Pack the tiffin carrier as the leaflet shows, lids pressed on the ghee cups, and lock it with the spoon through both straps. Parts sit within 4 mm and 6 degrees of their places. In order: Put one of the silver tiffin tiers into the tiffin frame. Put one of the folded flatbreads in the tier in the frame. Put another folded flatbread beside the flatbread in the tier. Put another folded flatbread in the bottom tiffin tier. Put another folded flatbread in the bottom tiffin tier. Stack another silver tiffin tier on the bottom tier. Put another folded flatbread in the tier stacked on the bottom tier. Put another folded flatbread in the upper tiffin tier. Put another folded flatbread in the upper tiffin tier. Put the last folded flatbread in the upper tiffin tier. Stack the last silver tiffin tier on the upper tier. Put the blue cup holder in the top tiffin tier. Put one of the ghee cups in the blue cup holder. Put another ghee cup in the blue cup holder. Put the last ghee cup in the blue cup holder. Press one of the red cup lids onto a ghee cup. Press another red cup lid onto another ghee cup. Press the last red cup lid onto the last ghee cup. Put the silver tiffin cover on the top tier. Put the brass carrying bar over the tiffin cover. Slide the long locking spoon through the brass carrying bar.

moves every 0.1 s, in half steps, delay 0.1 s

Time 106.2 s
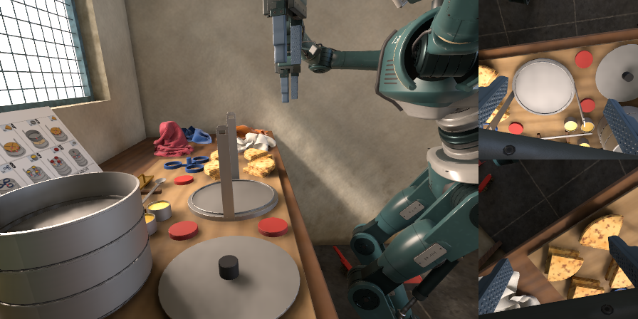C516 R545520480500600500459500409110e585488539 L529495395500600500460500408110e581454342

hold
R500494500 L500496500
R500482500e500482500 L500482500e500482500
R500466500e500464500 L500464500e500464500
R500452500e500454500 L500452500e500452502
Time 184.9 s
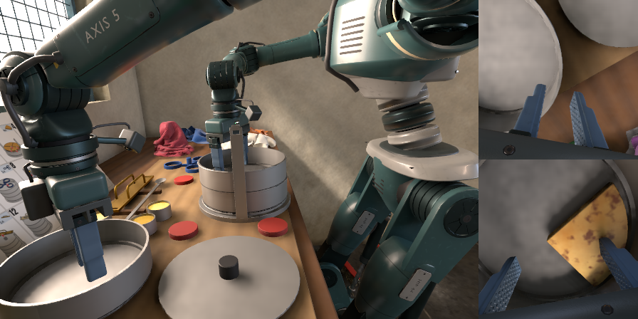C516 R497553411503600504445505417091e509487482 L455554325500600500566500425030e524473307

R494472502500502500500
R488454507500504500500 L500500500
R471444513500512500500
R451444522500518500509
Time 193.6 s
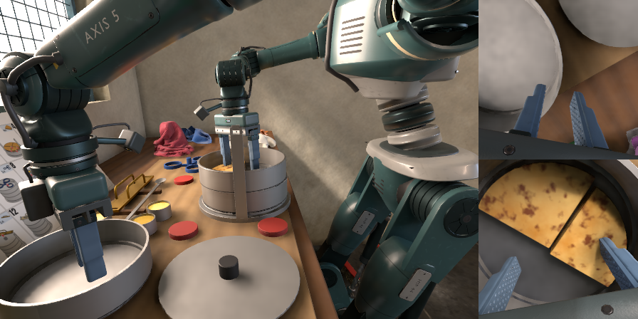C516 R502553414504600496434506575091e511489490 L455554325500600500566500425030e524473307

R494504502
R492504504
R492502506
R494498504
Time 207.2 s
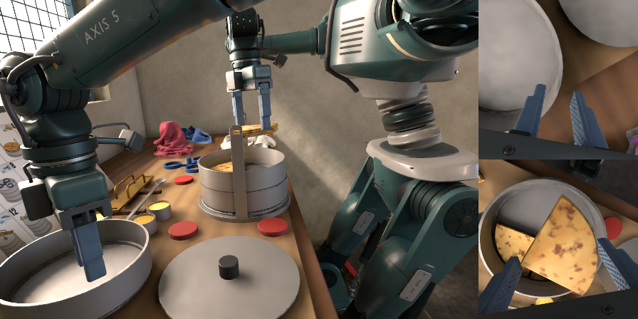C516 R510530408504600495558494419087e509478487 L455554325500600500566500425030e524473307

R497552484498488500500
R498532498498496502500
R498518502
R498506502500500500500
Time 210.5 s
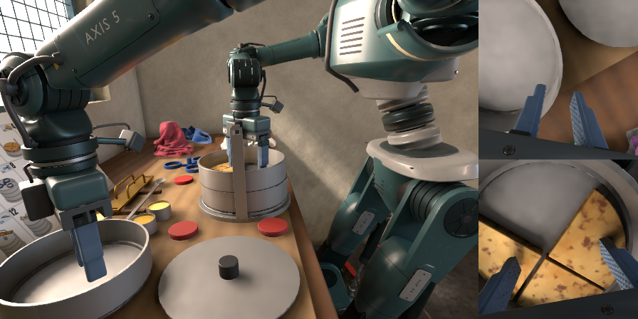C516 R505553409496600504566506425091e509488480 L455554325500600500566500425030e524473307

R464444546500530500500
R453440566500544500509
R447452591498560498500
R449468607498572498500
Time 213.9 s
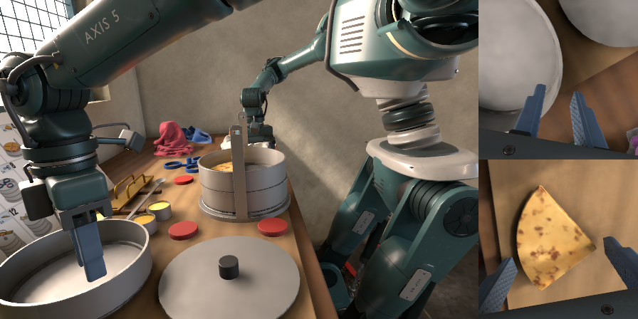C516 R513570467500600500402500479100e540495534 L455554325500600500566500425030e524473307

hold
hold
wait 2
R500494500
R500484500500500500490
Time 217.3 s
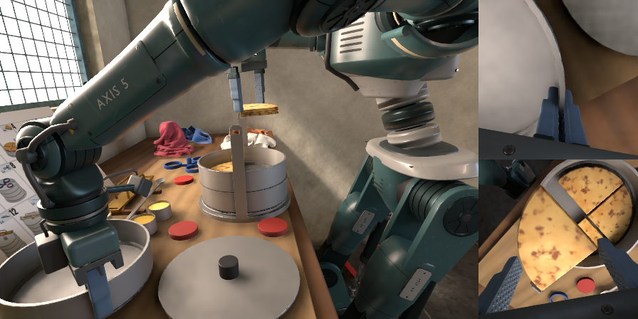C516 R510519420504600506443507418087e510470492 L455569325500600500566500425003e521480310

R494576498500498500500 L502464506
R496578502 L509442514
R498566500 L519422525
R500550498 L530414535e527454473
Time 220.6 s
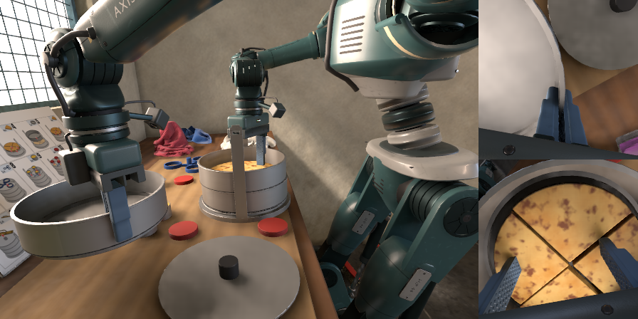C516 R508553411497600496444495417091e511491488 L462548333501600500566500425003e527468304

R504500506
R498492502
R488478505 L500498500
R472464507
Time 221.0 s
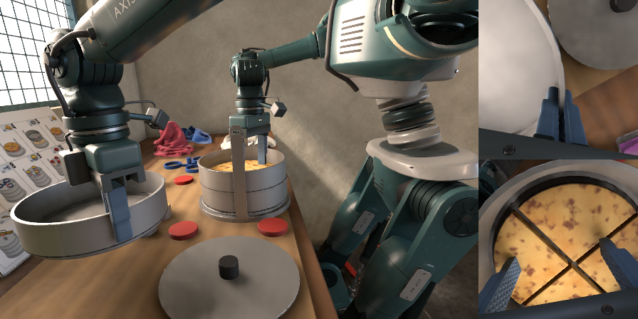C516 R509553411497600496444495417091e511490489 L462548333501600500566499425003e527468304

R445454515
R421448524502500500460
R410454539502500500460
R409466553502500500460
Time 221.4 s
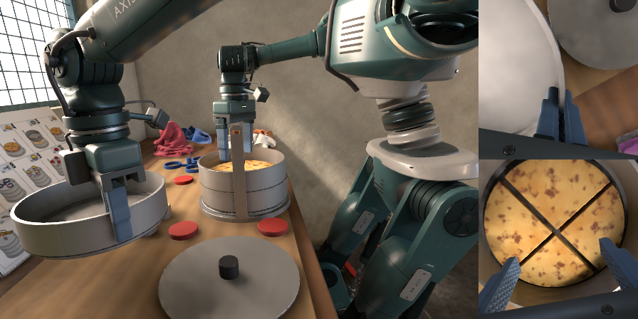C516 R498544415497600496444495417089e510485491 L462548333501600500566499425003e527468304

R412484573502500498461
R416500588
R425510602
R435516609502500500500
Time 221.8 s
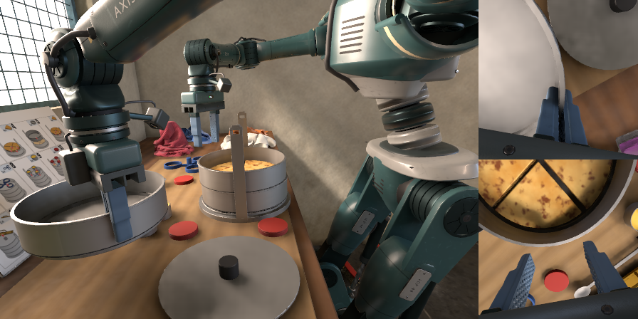C516 R479539429499600497444497417053e512482499 L462548333501600500566500425003e527468304

R452524613
R464530614502500500500
R470530616502500500500
R472528616
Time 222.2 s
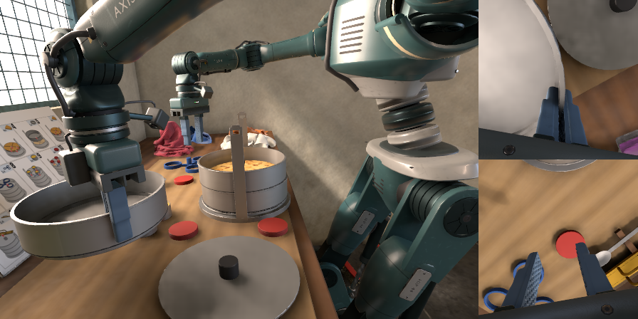C516 R468544453499600498444498417041e517483511 L462548333501600500566500425003e527468304

R470524616502500500500
R464522614
R459520606502500500500
R461522594
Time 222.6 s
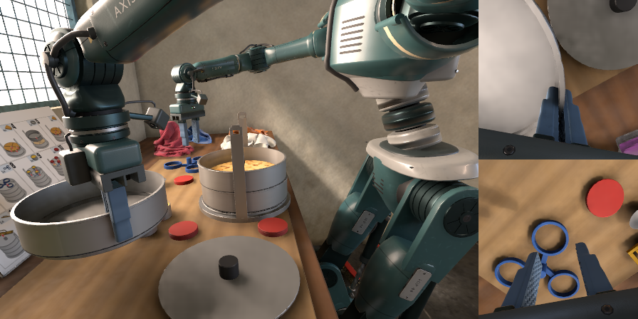C516 R461549477500600499444499417041e523485520 L462548333501600500566500425003e527468304

R471522566502500500500
R484522539
R495518516502500500500
R500512504
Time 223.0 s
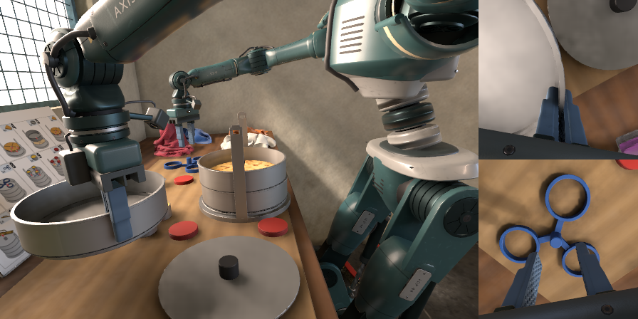C516 R455554492500600499444500417041e524487520 L462548333501600500566499425003e527468304

R500506500
hold
hold
hold
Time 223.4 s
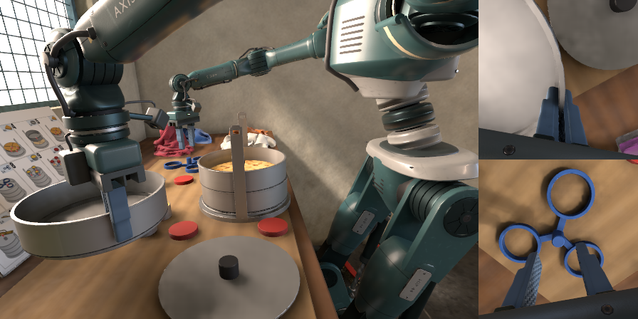C516 R455556493500600500444500417041e523488520 L462548333501600500566499425003e527468304

R500510500 L508486510
R500524500 L521468519
R502540500 L534442532
R502546500 L546422544502500502500
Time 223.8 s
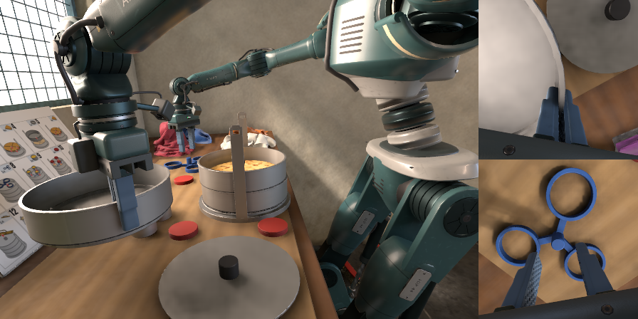C516 R455559493500600500444500417041e523489519 L465544335500600500566499425003e528467303

R502546500 L553410553
R502538498 L555408555e520464493
R500526498 L555408559e514460499
R500514500500500500460 L559414563
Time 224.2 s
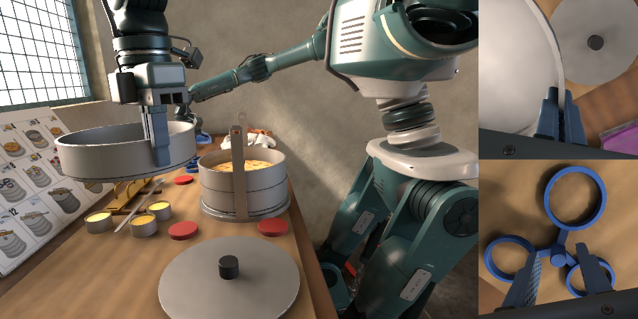C516 R455568493500600500444500417041e523493517 L476525346500600500566500425003e534460300

R500504502 L570432573
L580454582
L585476592
L585488598e476468535
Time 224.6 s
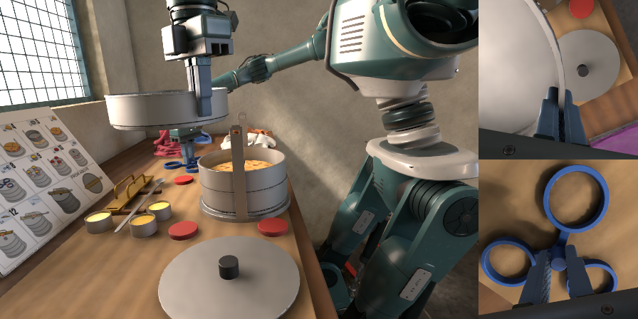C516 R455569493500600500444500417017e523494517 L491513362499600500566500425003e535454300

L587494600e470462544
L587496598
L583498592
L572500580
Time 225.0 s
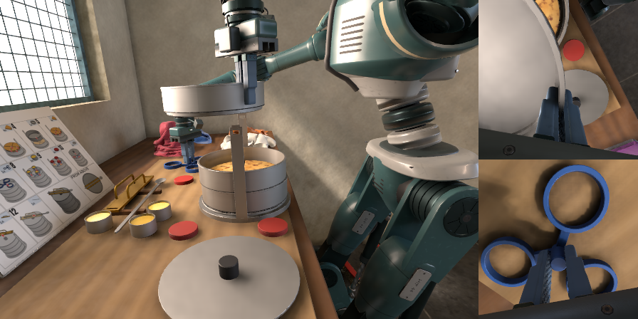C516 R455569493500600500444500417017e523494517 L509512382499600499566500425003e529447309

R502494498 L553506557
R504482492 L530510533
R511458479 L513512513
R522436463 L504510502
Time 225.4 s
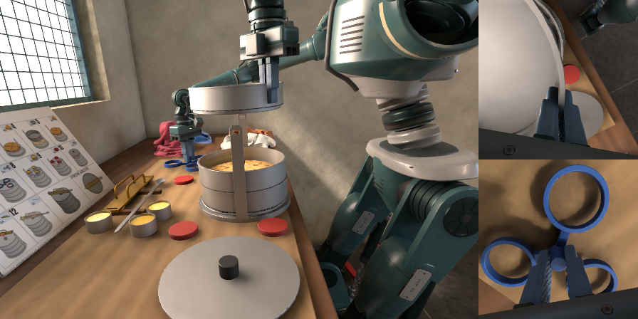C516 R456567492500600500444500417017e523493517 L519513393500600500566500425003e523443319

R529422448
R531420442
R526434453
R516454467
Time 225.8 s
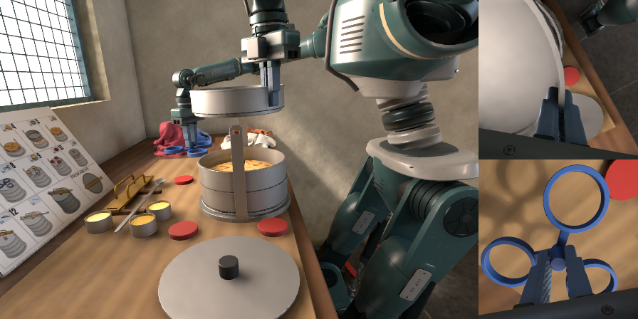C516 R461551481500600500444500417017e524486521 L519514392500600500566500425003e522443319

R507478482
hold
R500500500
hold
hold
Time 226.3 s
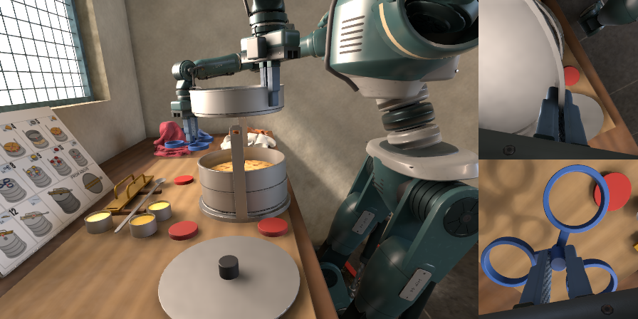C516 R463547478500600500444500417017e524484521 L519514392500600500566500425003e522443319

L502504498
L502512496
L502534496e494512504
L500558496e486520507
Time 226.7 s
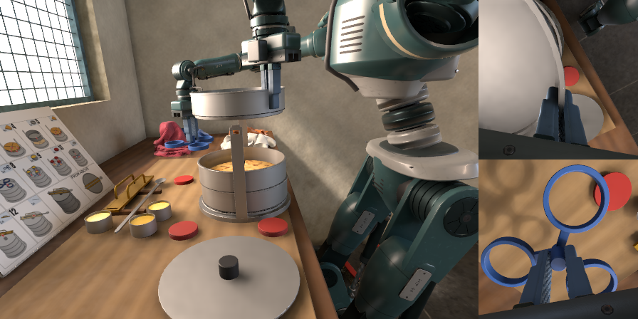C516 R463547478500600500444500417017e524484521 L519516392500600500566500425003e522444319

L500582498e477534511
L500594500e471546517
L502584498e477542513
L502564496e485532511
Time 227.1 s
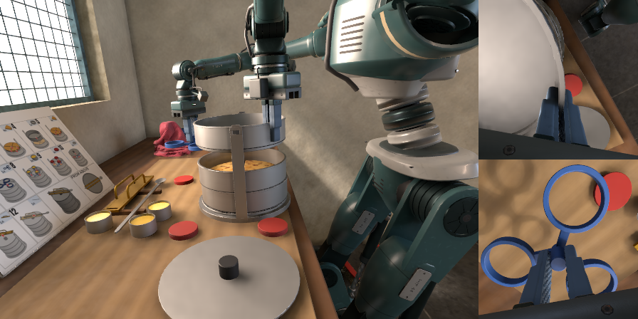C516 R463547478500600500444500417017e524484521 L519534392500600500566499425003e517451321

L502540498
L502524500
L502512500
L502506500
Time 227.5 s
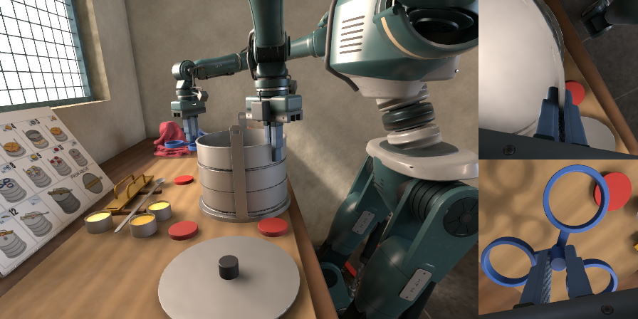C516 R463547478500600500444500417017e524484521 L519543391500600500566500425003e515456323

L502502500
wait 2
L500500500
L500498502
hold
L498498502
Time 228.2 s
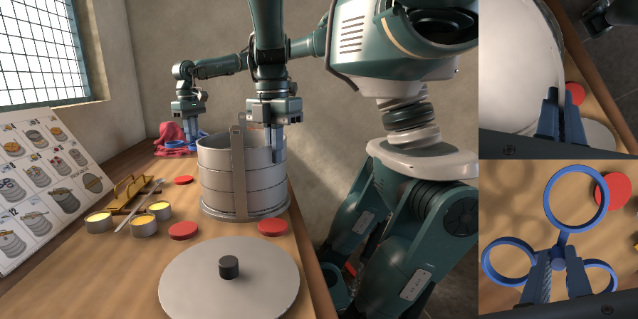C516 R463547478500600500444500417017e524484521 L520543391500600500566500425003e514456323

hold
L498500502500500500519
hold
hold
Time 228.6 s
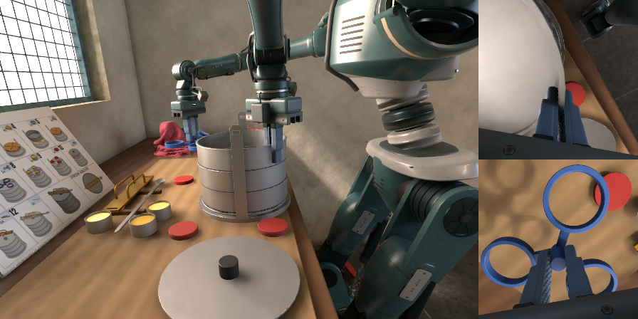C516 R463547478500600500444500417017e524484521 L519543392500600500566500425008e514456324

hold
hold
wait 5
L500498500
L502488500
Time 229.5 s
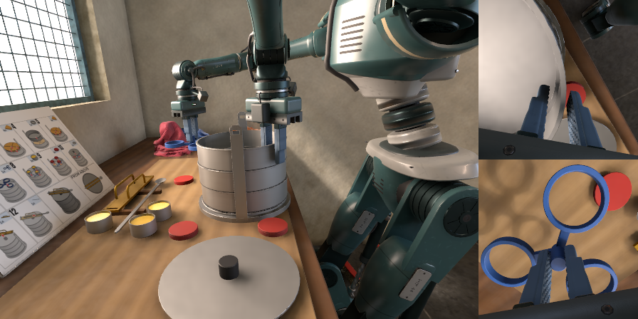C516 R463547478500600500444500417017e524484521 L519543392500600500566500425022e514456324

L502476498
L500454500500502500500
R500496498 L492434500500504500500
R505484488 L474422495500516500500
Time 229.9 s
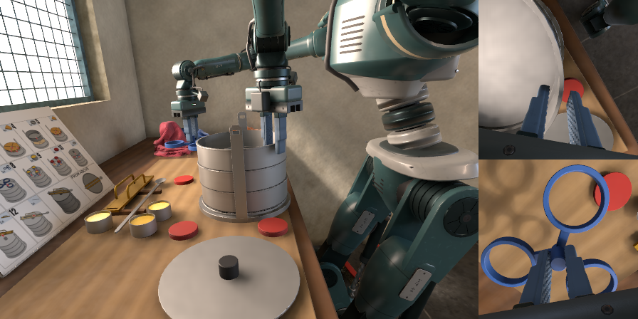C516 R463547478500600500444500417017e524484521 L519536392500600500565500424022e516454322

R511468473 L453418490500532500540
R519444449 L429422488500552500540
R529424430 L411436488500568500540e510494492
R534410418 L395468487498580500533e494508504
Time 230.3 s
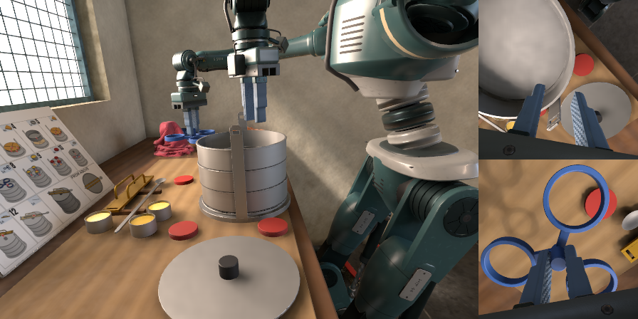C516 R466538470500600500444500417017e523481520 L508519390500600501542501409036e521448317

R536406414e478452467 L385500484498586500500e481524513
R534408412 L377532480498590500500e473538517
R533420410500502500500 L377552478500590502500e469546522
R541448400 L387572480500586502500e467552528
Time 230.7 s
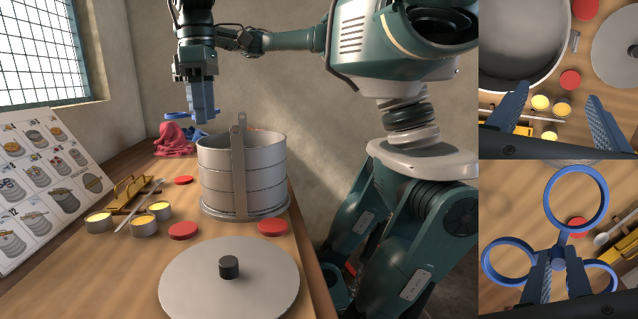C516 R473518452500600500444500417017e518472513 L483521386501600500481500402064e518453319

R550470389 L397586481500580502500e468556532
R560488389 L409598483500572502500e468558538
R565496397 L419604484500566502500
R566502413 L425604490498560504500
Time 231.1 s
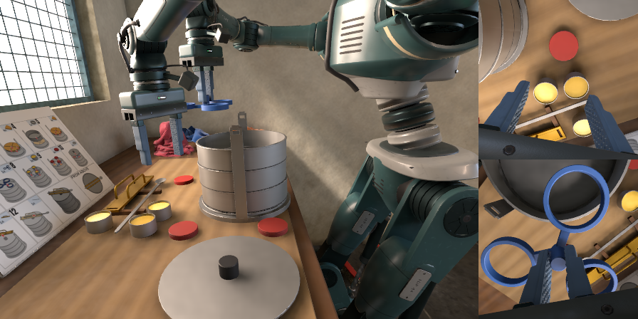C516 R485513429500600501444500417017e513467500 L463538383501600500432501427064e511464326

R564502429 L430598496498552504500
R561510447 L448580497500538502500
R556520461 L470560496500524502500
R543538472 L488538497
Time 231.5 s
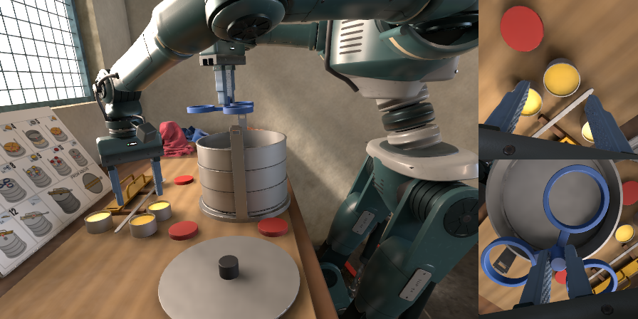C516 R498514415500600500444500417017e510467490 L450557381501600500412501453064e506478336

R529552481 L498520500
R515554489
R506544494 L502502502
R502528496
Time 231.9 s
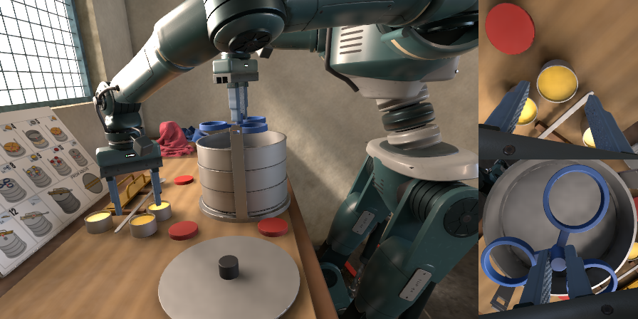C516 R503524412500600500444500417017e509472487 L450560381500600500410500456064e506481337

R500516498
hold
hold
hold
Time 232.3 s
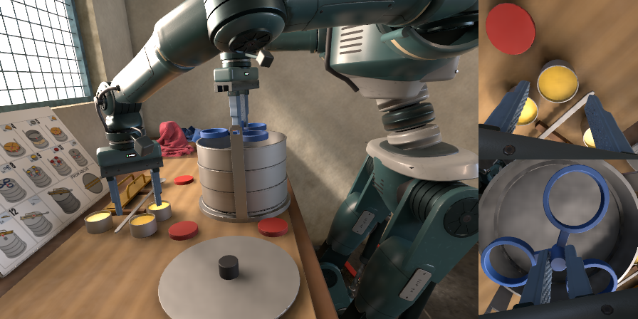C516 R503527411500600500444500417017e509474486 L450560381500600500410500455064e506481337

R498504500 L500512498
R498512500 L500524498
R500530498 L502538498
R502546496 L502542498e499516510
R502552498 L502534500
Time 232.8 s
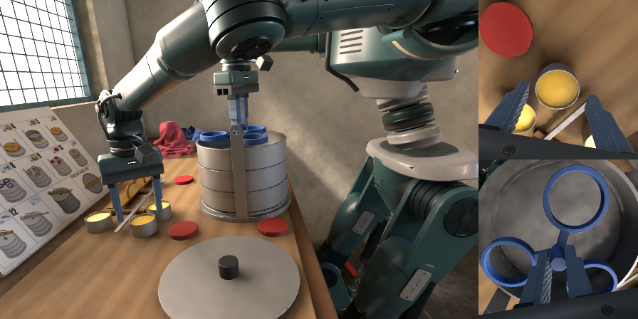C516 R503530411500600500444500417017e509475486 L450565381500600500411500455064e506484338

R502548500 L502518502500500500476
R502536500
R500524498
R498514500 L500500500
